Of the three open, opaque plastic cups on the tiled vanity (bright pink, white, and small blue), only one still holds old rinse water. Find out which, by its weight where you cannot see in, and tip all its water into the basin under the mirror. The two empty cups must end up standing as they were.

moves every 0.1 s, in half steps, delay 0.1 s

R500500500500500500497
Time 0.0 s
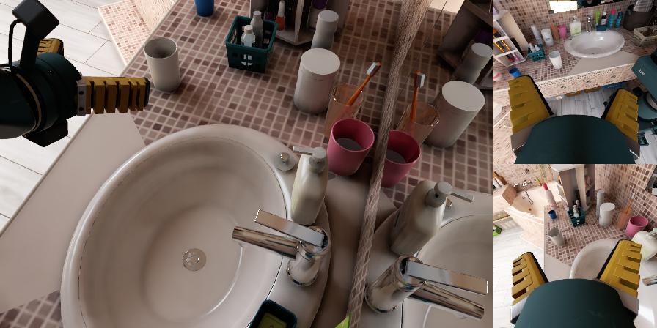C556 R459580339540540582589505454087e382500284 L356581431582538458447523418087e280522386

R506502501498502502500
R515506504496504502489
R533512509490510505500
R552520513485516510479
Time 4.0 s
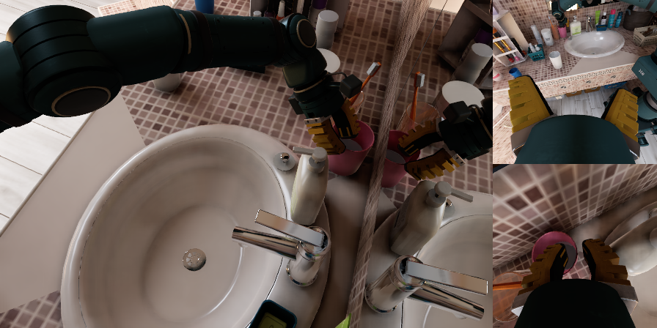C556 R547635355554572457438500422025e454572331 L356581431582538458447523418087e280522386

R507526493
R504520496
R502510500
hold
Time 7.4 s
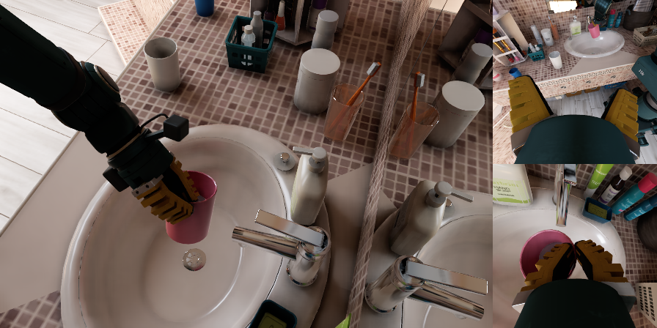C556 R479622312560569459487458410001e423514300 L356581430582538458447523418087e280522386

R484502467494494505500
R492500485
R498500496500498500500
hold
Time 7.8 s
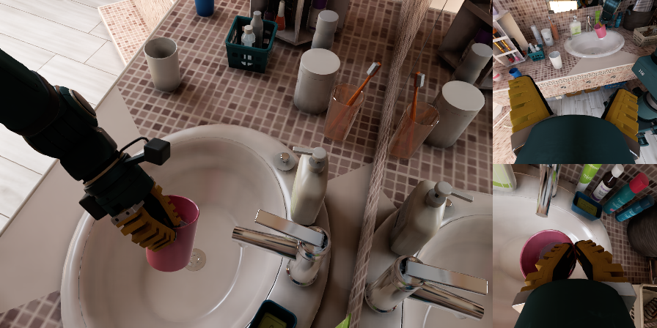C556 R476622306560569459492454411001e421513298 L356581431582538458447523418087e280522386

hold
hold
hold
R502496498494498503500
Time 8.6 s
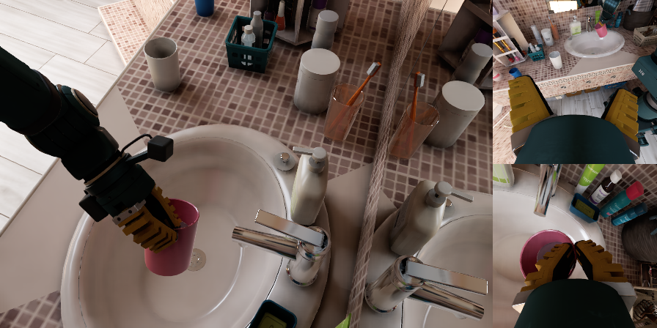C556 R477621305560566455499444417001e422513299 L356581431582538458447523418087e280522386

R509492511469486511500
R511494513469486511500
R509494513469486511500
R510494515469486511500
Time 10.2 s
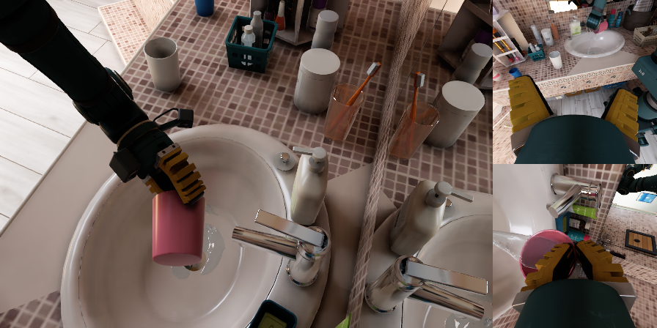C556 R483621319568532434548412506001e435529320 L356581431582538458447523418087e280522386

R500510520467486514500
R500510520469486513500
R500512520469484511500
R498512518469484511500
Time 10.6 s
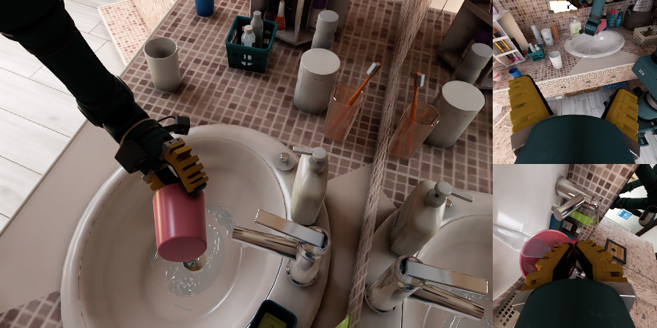C556 R483623324572523435554422531001e437534327 L356581431582538458447523418087e280522386

R498512518471486511500
R497508514479490508500
R497506508485494506500
R498504504492496503500
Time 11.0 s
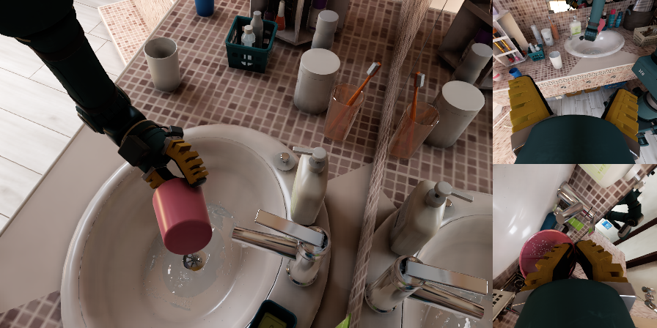C556 R483625327577516438555434551001e438538331 L356581431582538458447523418087e280522386

hold
hold
hold
hold
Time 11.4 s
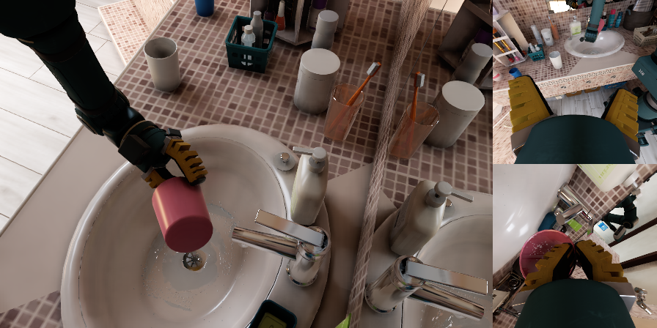C556 R483626328577516439555435553001e438538332 L356581431582538458447523418087e280522386

hold
R500498500498500500500
hold
hold
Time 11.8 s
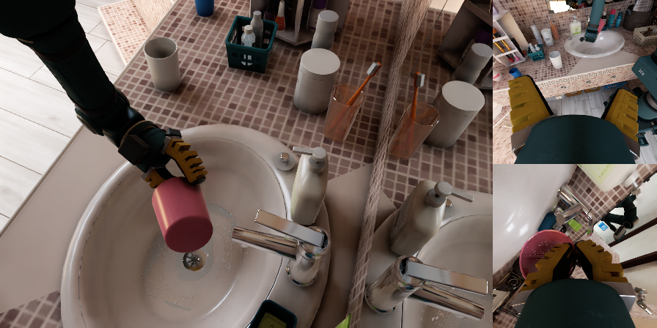C556 R483626327577515439555436553001e438538332 L356581431582538458447523418087e280522386

hold
hold
R500500498502500500500
R502498496506504497500
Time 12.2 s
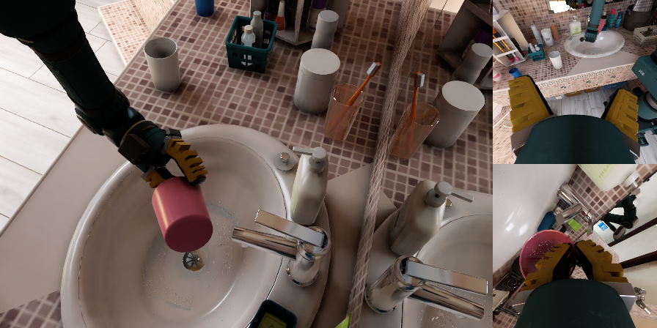C556 R483626327577515439555435553001e438538331 L356581431582538458447523418087e280522386

R501494492512506495500
R503490488519510492500e501486476
R502488484527512491500
R502488482529514489500
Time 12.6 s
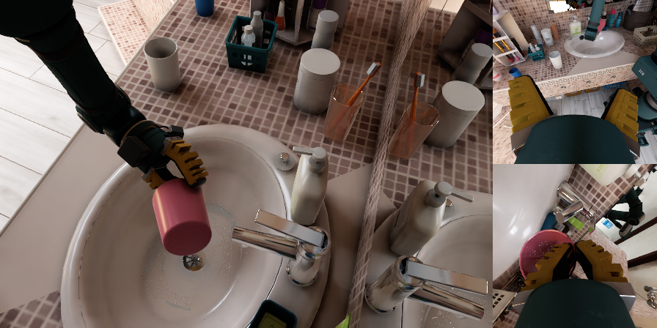C556 R483624325574519436555427541001e438535327 L356581431582538458447523418087e280522386

R500488482531514489500
R500488480531514489500
R498488478531516489500
R496490480529516489500
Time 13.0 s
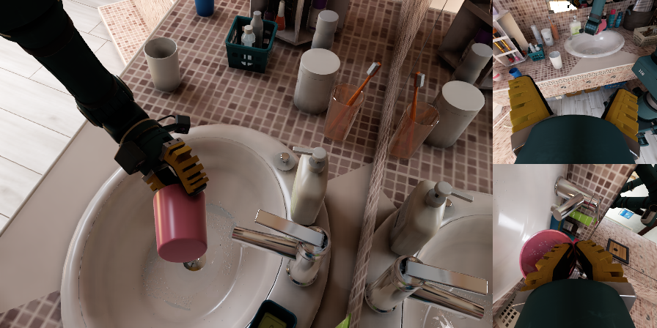C556 R483621321569529434551415517001e436530321 L356581431582538458447523418087e280522386

R496492480531516489500
R498492480531514487500
R499492486531514487500
R503492512527516487500
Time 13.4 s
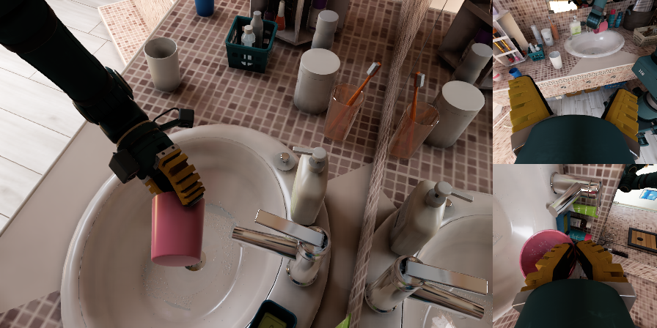C556 R483620317565538434543410490001e433525315 L356581431582538458447523418087e280522386

R510492541525518487500
R516494555527518485500
R518494554526518483500
R520492554526518483500
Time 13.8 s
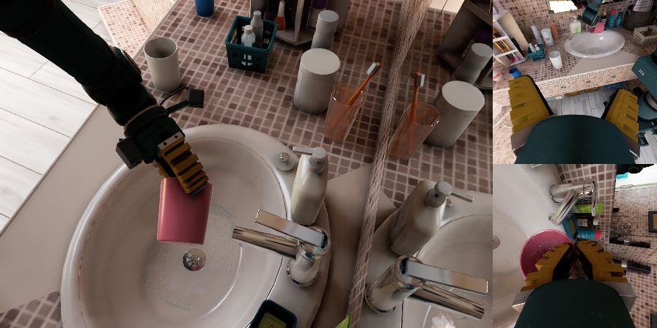C556 R485618325560545434529411466001e433526318 L356581431582538458447523418087e280522386

R520492552525518485500
R522494554527520485500
R524494552526520483500
R526494552526518483500
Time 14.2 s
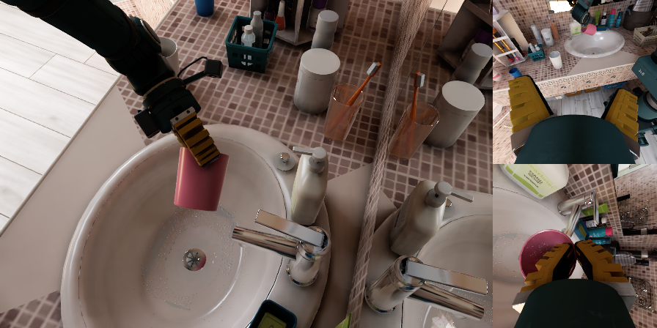C556 R490617337556551435512417445001e434529322 L356581431582538458447523418087e280522386

R527496549526518483500
R531496549526518483500e513520513
R533498545525518485500
R536500540527518485500
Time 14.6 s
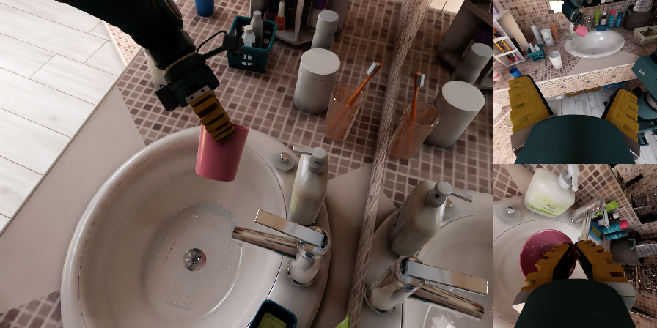C556 R496616348554557438493429430001e437533325 L356581431582538458447523418087e280522386

R540500540526518483500
R546502535526518483500
R549502529526518483500
R552504519526518483500
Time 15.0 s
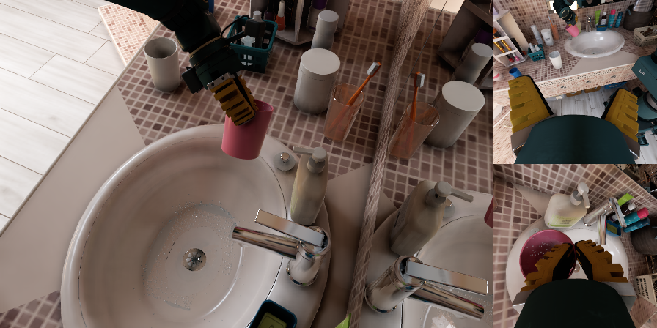C556 R506616356552562442474446420001e440538329 L356581431582538458447523418087e280522386

R556506514528520483500
R555506508526518483500
R557506502527518485500
R556506496527518485500
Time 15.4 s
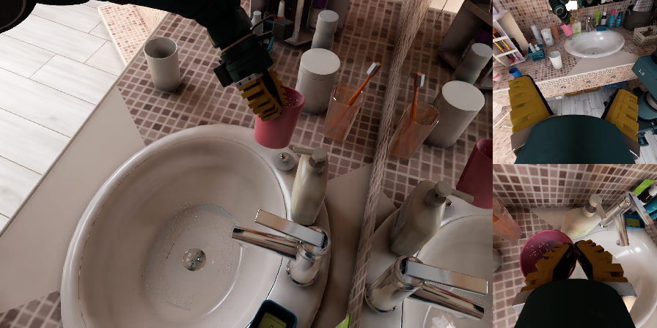C556 R518617359552567447456468416001e444545329 L356581431582538458447523418087e280522386

R557508490526518483500
R561510484526518483500
R564516481525516485500
R572528478519512488500
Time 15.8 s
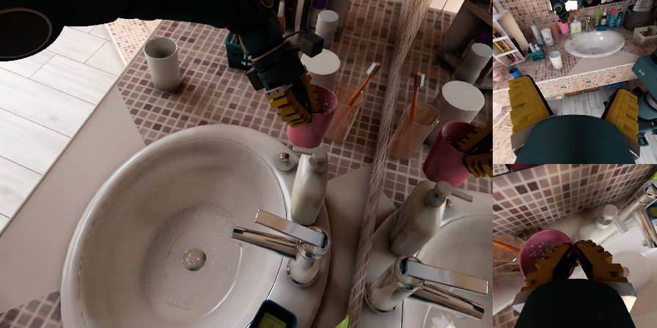C556 R531619357553571454442491419001e448552328 L356581431582538458447523418087e280522386

R574544478511508493500
R559554488
R540556496
R522548502500498498500
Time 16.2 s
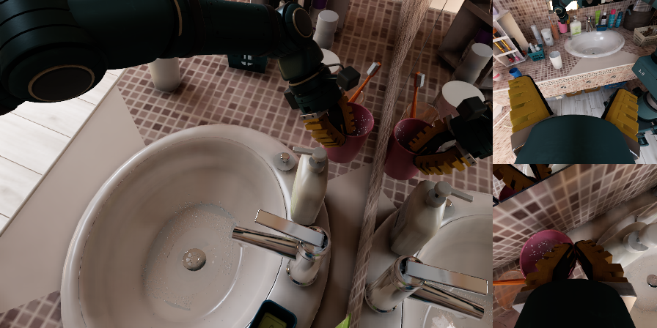C556 R546629353553572456437499422001e454568330 L356581431582538458447523418087e280522386

R510536503
R504526504
R502520502
R502514502
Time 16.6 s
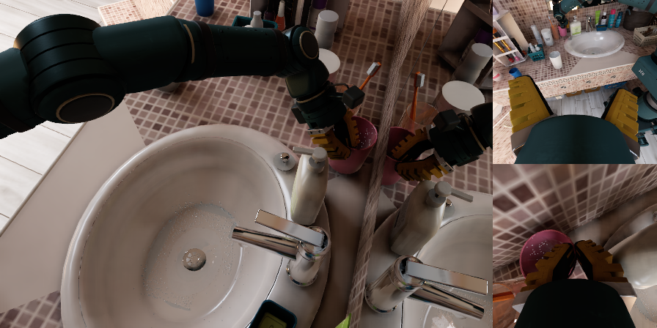C556 R548637354554572456438500422001e455575331 L356581431582538458447523418087e280522386

R502510502
hold
R498502500
hold
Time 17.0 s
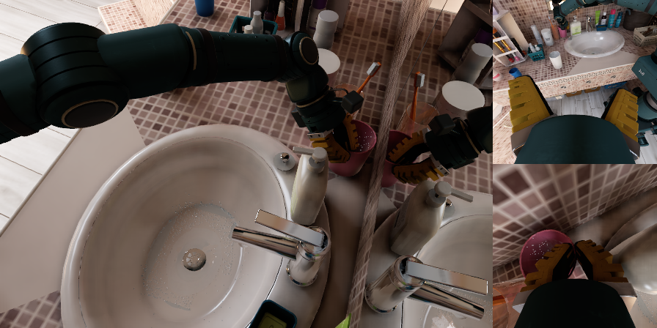C556 R548639354554572456438500422001e455576332 L356581431582538458447523418087e280522386

hold
R500502500500500500517
hold
hold
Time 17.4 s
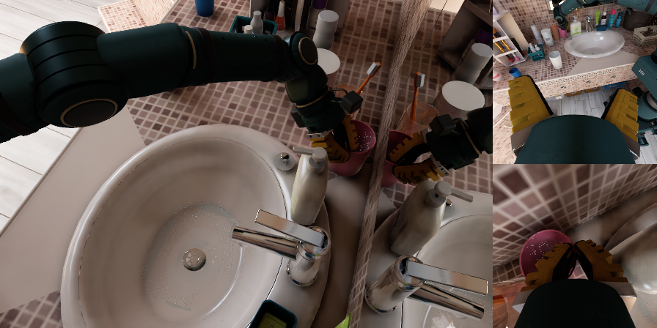C556 R548639354555572457438500422001e455576332 L356581431582538458447523418087e280522386

hold
hold
hold
hold
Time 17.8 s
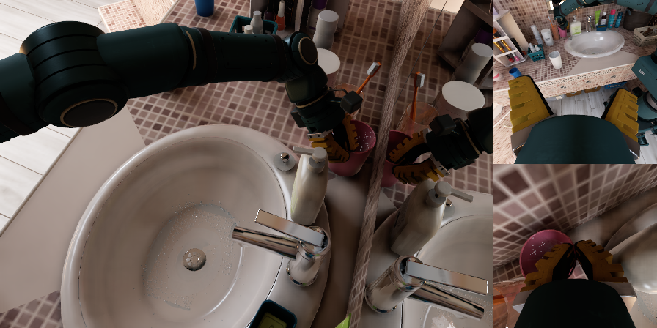C556 R548639354555572457438500422002e455576332 L356581431582538458447523418087e280522386

hold
R500498500
R496486502
R493472507
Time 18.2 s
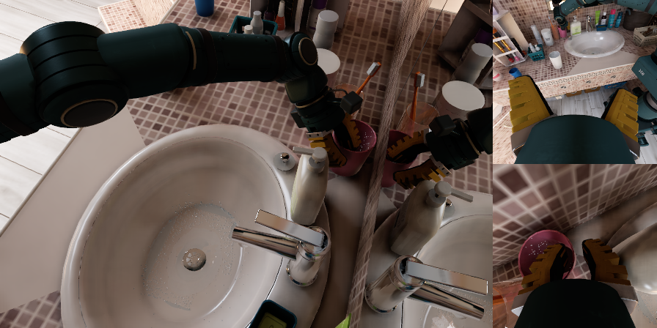C556 R548639354554572457438500422025e455575331 L356581431582538458447523418087e280522386

R482448516
R470428523500500500521
R455422535
R445428546500500500540
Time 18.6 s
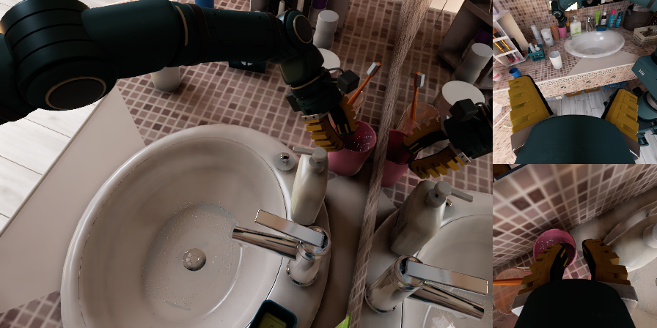C556 R544628357555572457438500422025e453566331 L356581431582538458447523418087e280522386

R439440549500502502540
R441452547500502502540
R455470535500500500522
R472484523
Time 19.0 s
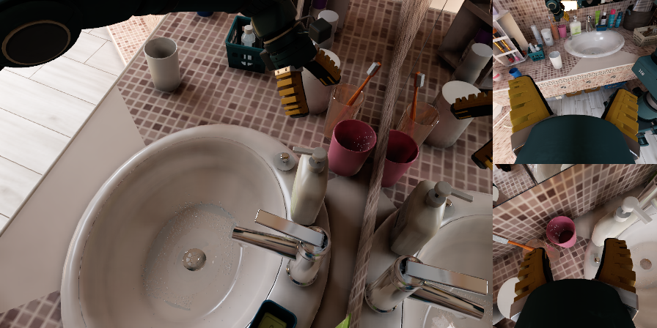C556 R530614368555572457438500422087e446551333 L356581431582538458447523418087e280522386

R487494509
R496500504
hold
hold
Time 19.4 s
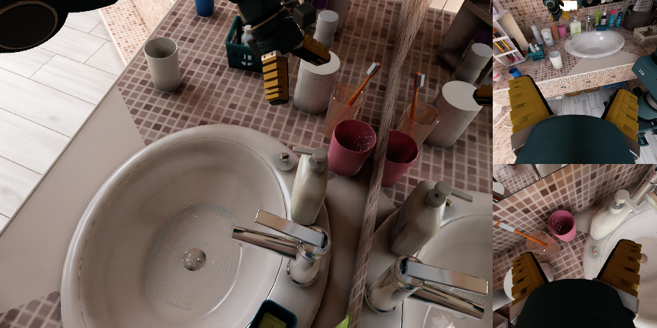C556 R528613370555572457438500422087e445551334 L356581431582538458447523418087e280522386

hold
hold
hold
hold
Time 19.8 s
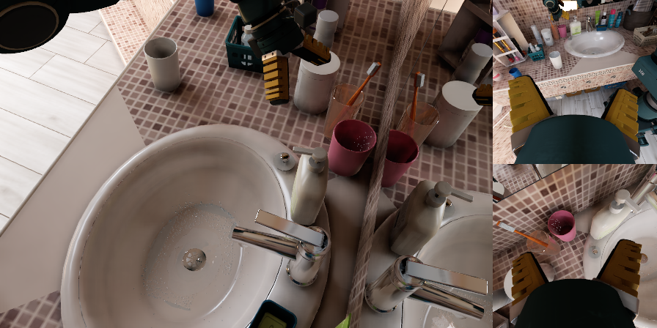C556 R528613370555572457438500422087e445551334 L356581431582538458447523418087e280522386

hold
hold
hold
hold
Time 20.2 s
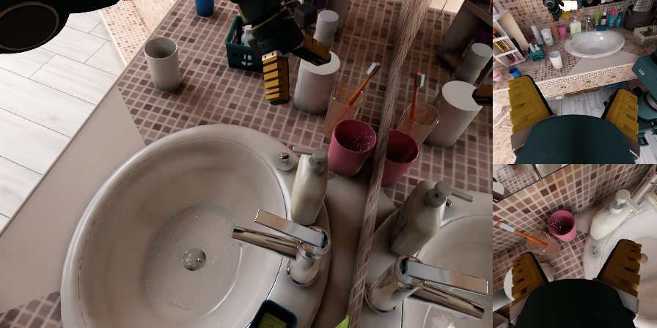C556 R528613370555572457438500422087e445551334 L356581431582538458447523418087e280522386

hold
hold
hold
hold
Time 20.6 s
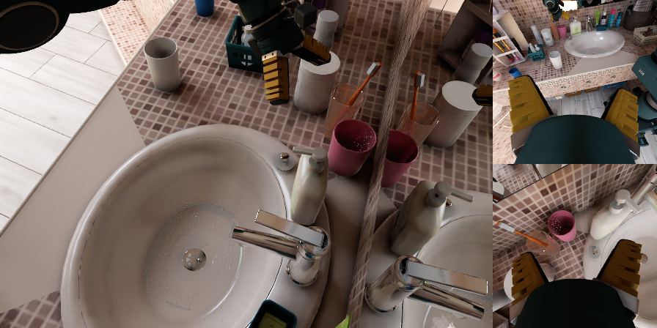C556 R528613370555572457438500422087e445551334 L356581431582538458447523418087e280522386

hold
hold
hold
hold
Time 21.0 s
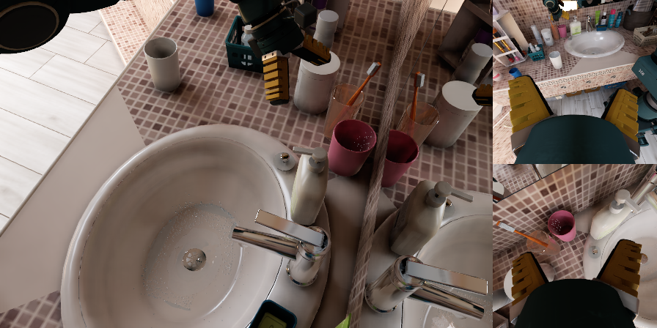C556 R528613370555572457438500422087e445551334 L356581431582538458447523418087e280522386

done
